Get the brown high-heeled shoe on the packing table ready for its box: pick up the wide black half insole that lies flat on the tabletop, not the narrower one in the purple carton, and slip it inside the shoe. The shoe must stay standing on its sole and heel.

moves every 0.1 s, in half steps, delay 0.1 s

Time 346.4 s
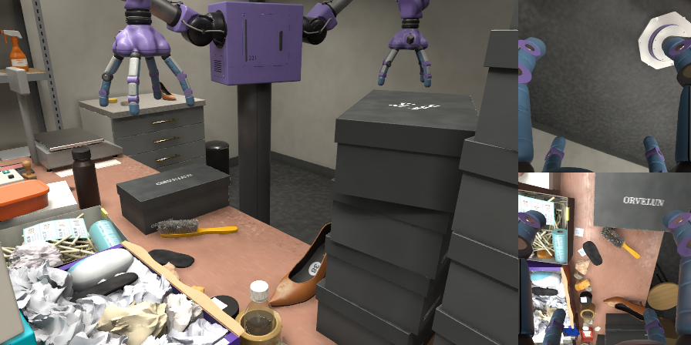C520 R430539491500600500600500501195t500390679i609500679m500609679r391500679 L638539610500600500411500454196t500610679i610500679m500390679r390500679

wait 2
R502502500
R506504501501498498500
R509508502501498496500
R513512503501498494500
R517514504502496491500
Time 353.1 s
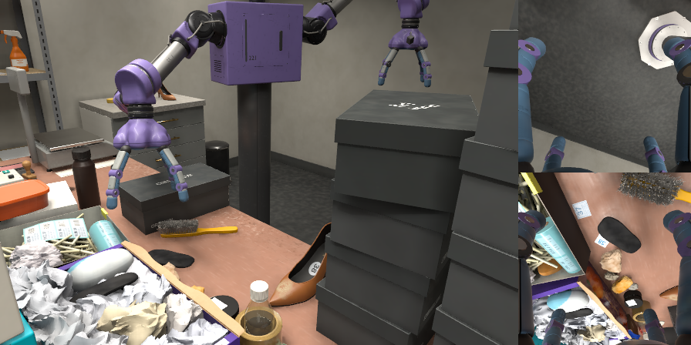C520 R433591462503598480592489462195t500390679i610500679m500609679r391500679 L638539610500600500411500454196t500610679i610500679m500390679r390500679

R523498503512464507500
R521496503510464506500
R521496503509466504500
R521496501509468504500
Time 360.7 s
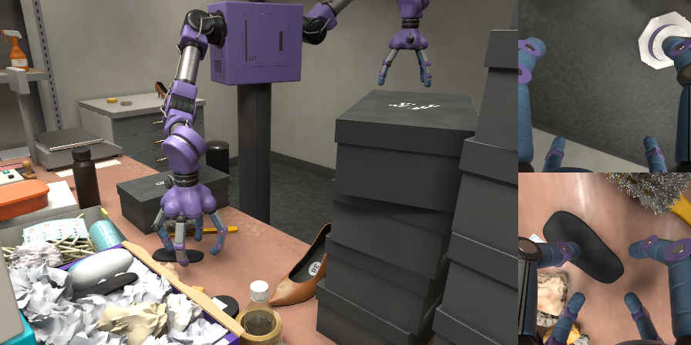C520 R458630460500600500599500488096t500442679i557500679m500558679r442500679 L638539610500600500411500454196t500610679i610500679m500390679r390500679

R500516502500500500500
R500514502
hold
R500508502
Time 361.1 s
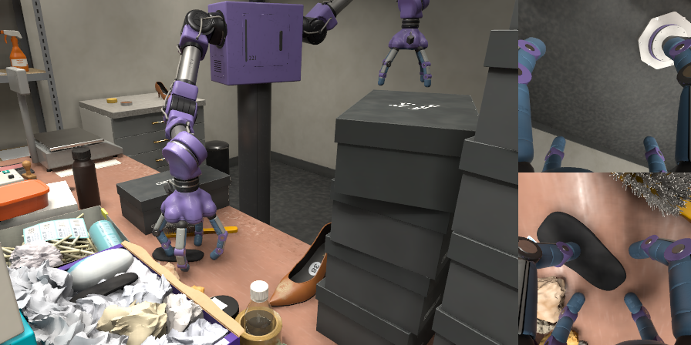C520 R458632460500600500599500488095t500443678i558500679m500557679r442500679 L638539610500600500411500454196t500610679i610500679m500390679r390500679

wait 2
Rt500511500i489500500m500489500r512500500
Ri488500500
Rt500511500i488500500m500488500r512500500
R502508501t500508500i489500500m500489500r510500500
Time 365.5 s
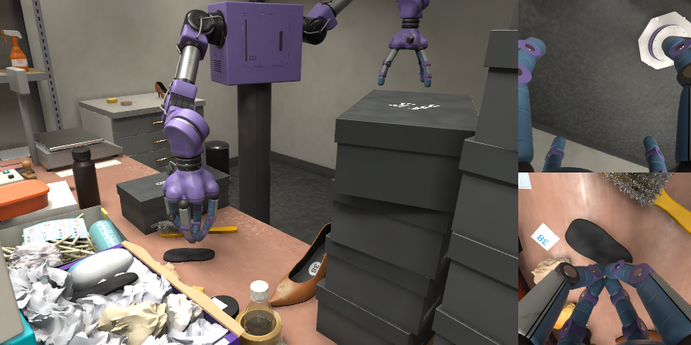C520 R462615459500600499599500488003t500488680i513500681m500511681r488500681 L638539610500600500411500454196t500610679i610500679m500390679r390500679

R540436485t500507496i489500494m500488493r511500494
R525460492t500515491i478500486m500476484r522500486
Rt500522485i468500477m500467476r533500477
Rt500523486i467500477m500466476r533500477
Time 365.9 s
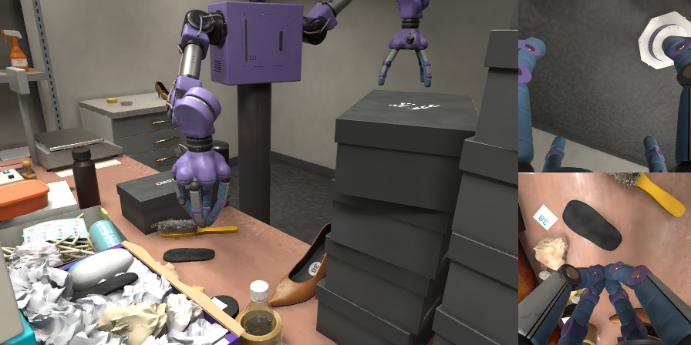C520 R467606457500600500599500488000t500490679i510500680m500509680r490500680 L638539610500600500411500454196t500610679i610500679m500390679r390500679

Rt500522486
R500504500t500520487i470500479m500468478r531500479
R497516505500496500500t500501496i489500490m500489490r511500490
R496530511500492502500t500472502i524500500m500526501r476500500
R497536513500490502500t500459501i541500501m500547500r458500501
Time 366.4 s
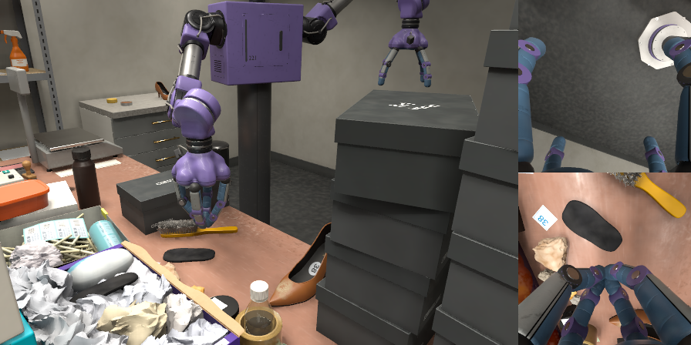C520 R467608457500600500599500490001t500489679i511499679m500510679r490500679 L638539610500600500411500454196t500610679i610500679m500390679r390500679

R499536513500492502500t500456502i546501503m500544501r459500502
R497536513499492502500t500475498i532500500m500531499r467500500
R497536513498490500500t500489498
R497536513500490500500r492500499
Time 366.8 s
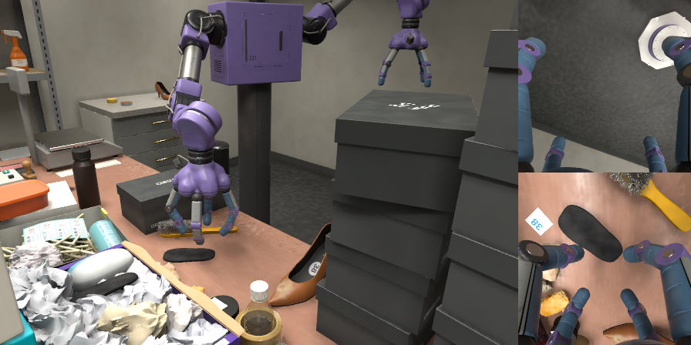C520 R466616460498600500600502496090t500444679i554500680m500554679r447500679 L638539610500600500411500454196t500610679i610500679m500390679r390500679

R498534509500492502500
R498534509500492502500
R497534507500494502500
R497532505500496500500
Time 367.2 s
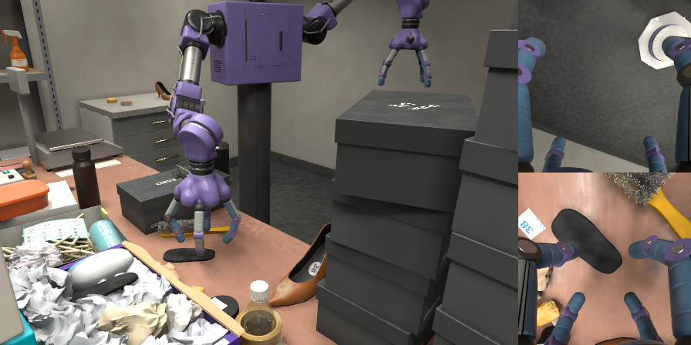C520 R465623462497600500600503503095t500443679i557500679m500557679r442500679 L638539610500600500411500454196t500610679i610500679m500390679r390500679

R499530502
R498528500
R498528500
R500522500
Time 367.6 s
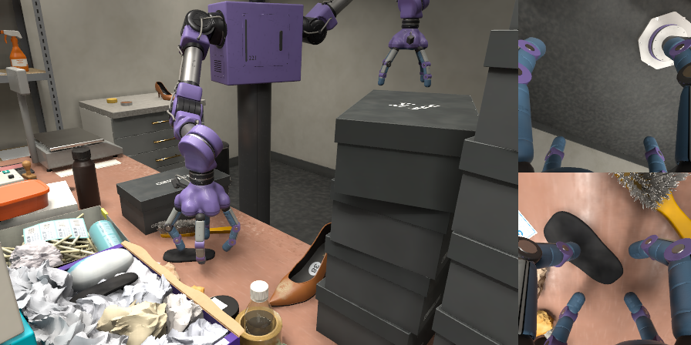C520 R465630462497600500600503504095t500443679i557500679m500557679r442500679 L638539610500600500411500454196t500610679i610500679m500390679r390500679

R502518500
R500518500
R500522502m499502501
R499522502
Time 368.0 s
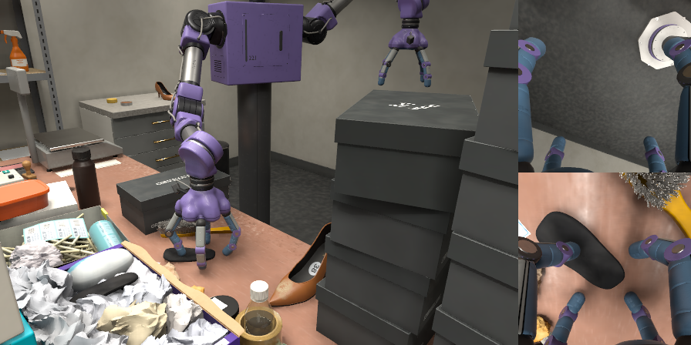C520 R465632462498600500600502504094t500442678i558500678m502556678r443499679 L638539610500600500411500454196t500610679i610500679m500390679r390500679

Rt500500501m497503502
Rr498501501
Ri499501501m496504502
Rt500507500i494501501m497496502r506501501
R499518504t500512499i489500500m497490501r511501500
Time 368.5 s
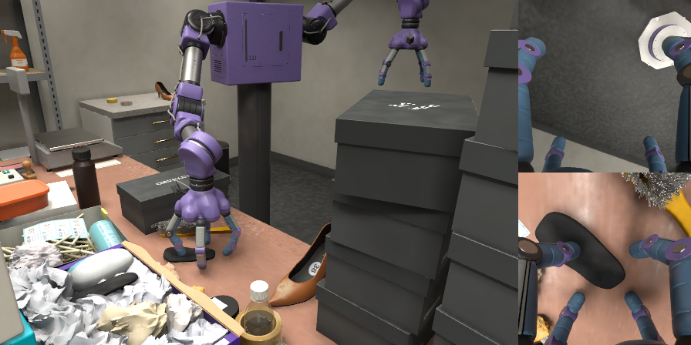C520 R465632462499600500600501504093t500443679i558500679m502556678r444499679 L638539610500600500411500454196t500610679i610500679m500390679r390500679

R499518504t500513500i488500500m498489501r512501500
R497516505t500513500i488500500m498488500r513500500
Rt500499500i489500500m498488500r505500500
Rt500497499i495500500m499496500r505500500
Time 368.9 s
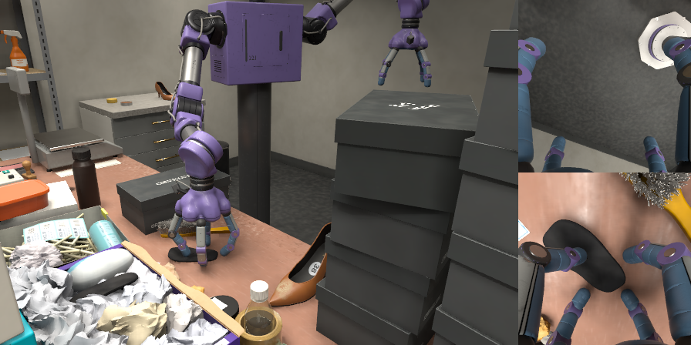C520 R465632462498600500600502504071t500455679i544500679m501545678r457500679 L638539610500600500411500454196t500610679i610500679m500390679r390500679

Ri496500500m499496501r503500500
Rt500501500i499500500m499501501r501500500
Rt500508498i492500497m499493498r508500497
Rt500515496i482501493m500483494r517500493
Rt500521493i473500488m500473489r526500488
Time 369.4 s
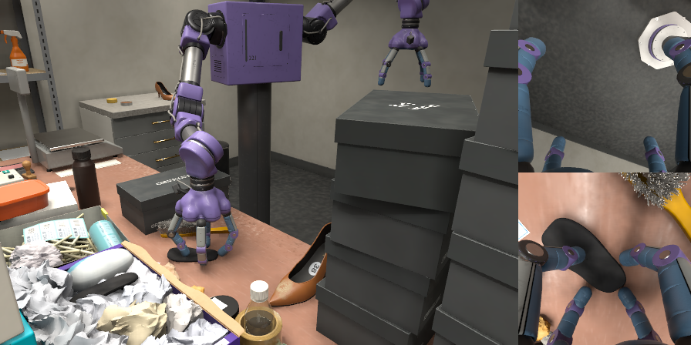C520 R466632462498600500600502504067t500454678i538500677m500541677r462500677 L638539610500600500411500454196t500610679i610500679m500390679r390500679

Rt500518493i477500489m500477490r522500489
R503510503t500513496i485500494m500485494r515500494
R502510501t500505500i496500500m500496500r504500500
R500510502t500498503i504500505m500504505r496501505
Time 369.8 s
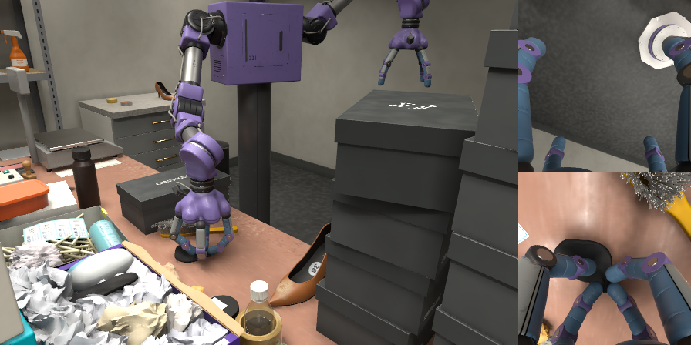C520 R465634462497600500600503504024t500473671i515500668m500517668r485499667 L638539610500600500411500454196t500610679i610500679m500390679r390500679

R502512501t500495504i507500506m500508506r492501506
R502514501t500495504i508500505m500508505r492501506
R503516503t500494504i507500504m500507504r493500504
Rt500494504i507500503m500508504r494500503
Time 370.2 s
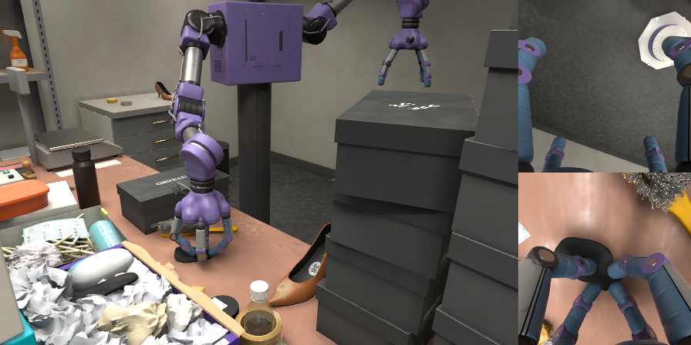C520 R465633462496600500600504504032t500471674i521500674m500523673r478500674 L638539610500600500411500454196t500610679i610500679m500390679r390500679

Ri506500504m500508504r493500504
R501518506t500495503i507500503m500508504
R501518506t500495503i506500503m500508504r494500503
Rt500495503i506501503r494500503
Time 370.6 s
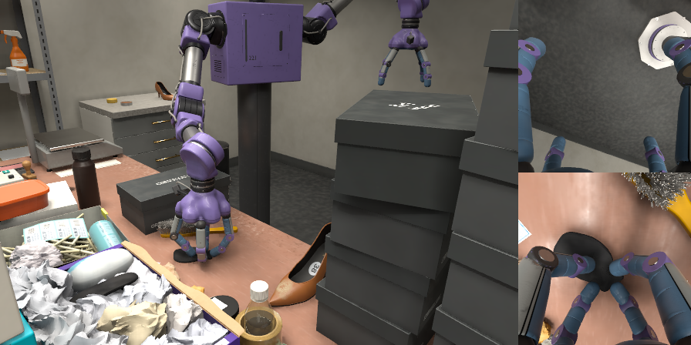C520 R465633462497600499600503504038t500468676i525499675m500526675r475500676 L638539610500600500411500454196t500610679i610500679m500390679r390500679

hold
Ri506501503m500507504r494500503
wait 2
Rt500497502i502500502m500504503r497500502
R499518506t500504500i494500498m500496499r506500498
Rt500511496i484500492m500486493r516500492
R499516504t500515494i478501488m500479489r523500488
Rt500513494i481500489
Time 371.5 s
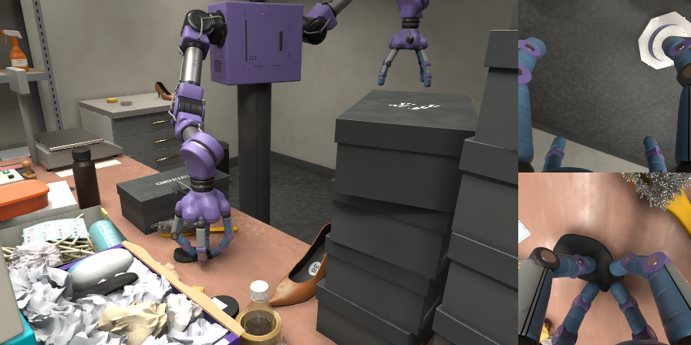C520 R465633462497600499600503504032t500472675i521500674m500523674r479500674 L638539610500600500411500454196t500610679i610500679m500390679r390500679

R505512503t500508497i488501494
R505512503t500506498i489502495m499488494r511501495
R505514503
Ri488502493
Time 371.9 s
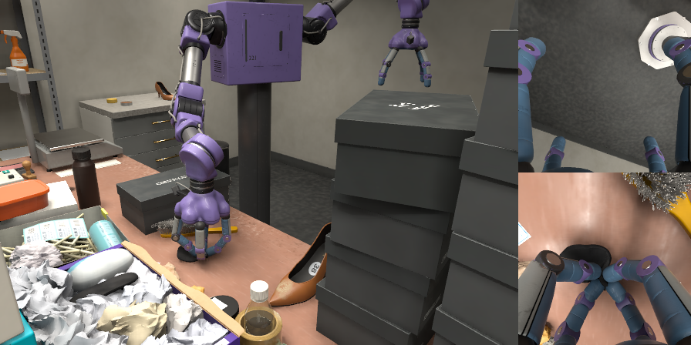C520 R465634462496600500600504504015t500481671i513498671m501515671r488498671 L638539610500600500411500454196t500610679i610500679m500390679r390500679

R505514505t500506498i487502492m499488493r512502493
R505516505m499487493
hold
Rt500506498i486502492r512502493
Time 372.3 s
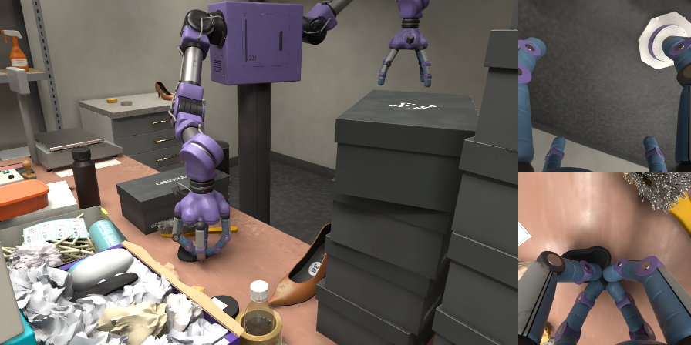C520 R465634462496600499600504504013t500482671i513498671m502515672r488498671 L638539610500600500411500454196t500610679i610500679m500390679r390500679

Rr513502493
hold
R503510503m498486492r513502492
R503494503t500507498i485502491
R503474503r514502491
R502460501m498485491
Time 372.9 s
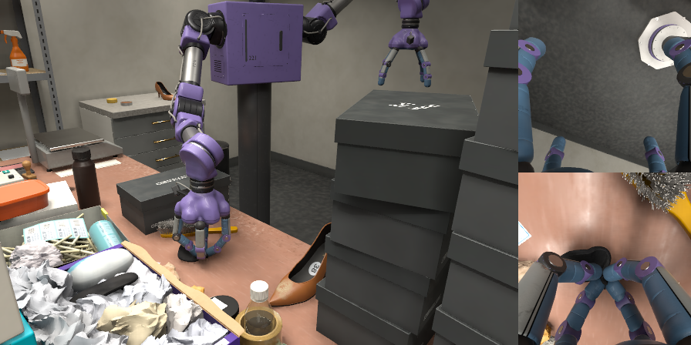C520 R465632462497600500600503504013t500482673i513498673m502514672r488498672 L638539610500600500411500454196t500610679i610500679m500390679r390500679

R501450498t500508496i483502490m498484491r515502491
R505448495
R511444493t500508495r515502491
R522440489t500509495i482502489m498483490r516502491
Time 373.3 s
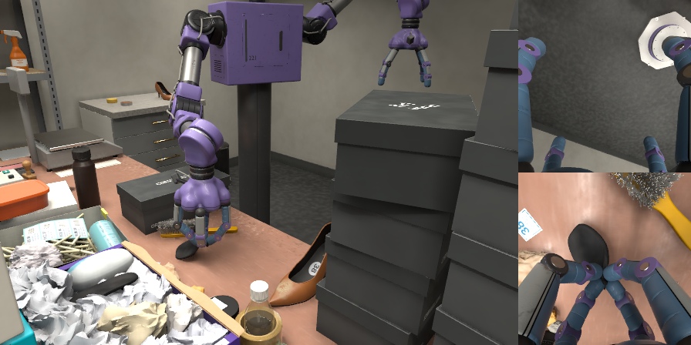C520 R466622462497600500600503504012t500483674i513498673m502514673r489498672 L638539610500600500411500454196t500610679i610500679m500390679r390500679

R531438484
R537438481
R535442482i481502488r517502489
R522464489t500510495m498482489
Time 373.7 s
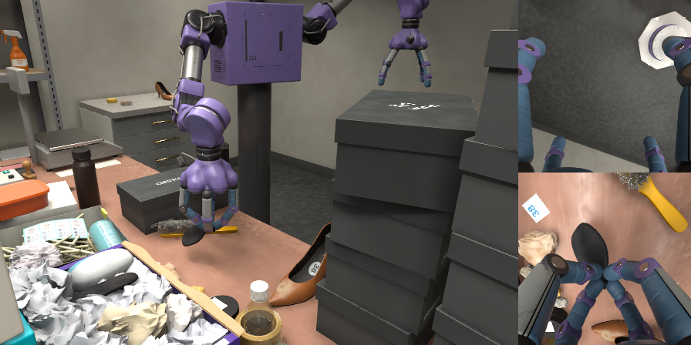C520 R472609458498600500600502504012t500483674i512498674m502514674r489498673 L638539610500600500411500454196t500610679i610500679m500390679r390500679

hold
R500502500
Rt500510494i480501487r518503489
hold
